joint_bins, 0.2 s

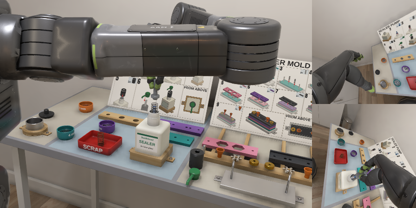R joints 67 100 -62 116 108 -57 -21, 356 -409 235, 0 0 -100, 82 57 0, 2, tips 16 37 124, 24 52 125, 6 55 125, -10 43 56, -22 42 51. L joints 103 -8 -50 68 46 -115 56, 497 -81 471, 0 0 -100, -100 0 0, 96, tips 15 12 123, 21 -106 124, 4 -106 125, -13 -107 122, -28 -104 102. Torso joints 316. Camera -523 -413 516, 93 0 -36, 2 -100 5

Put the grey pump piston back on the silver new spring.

128 129 126 127 131 132 125 0 128 128 128 128 128 128 128 128 128 128 128 128 128 128 128 128 128 128 128 128 128 128 255 128 128 128 128 128 128 128 128 128 128 128 128 128 128 128 128
